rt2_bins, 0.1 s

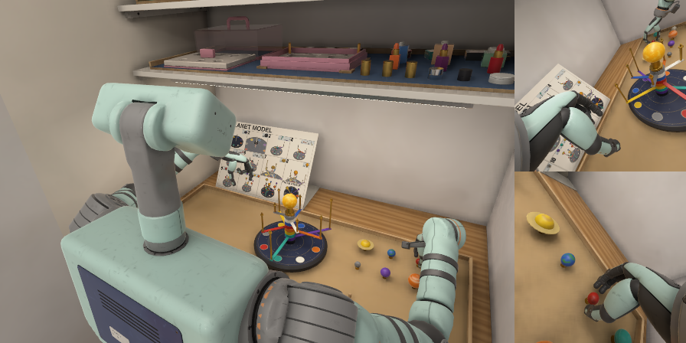R 609 -331 35, 0 0 -100, 97 26 0, 30, tips 13 19 104, 20 61 105, 5 61 105. L 531 235 196, -8 -15 -99, -87 50 0, 32, tips 13 -9 105, 13 -69 105, 5 -36 63. Base. Camera -220 -345 737, 72 50 -48, 54 -84 -6

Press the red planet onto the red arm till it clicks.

0 128 128 128 128 128 128 156 128 128 128 128 128 128 128 128 128 128 128 128 128 128 128 155 128 128 128 128 128 128 128 128 128 128 128 128
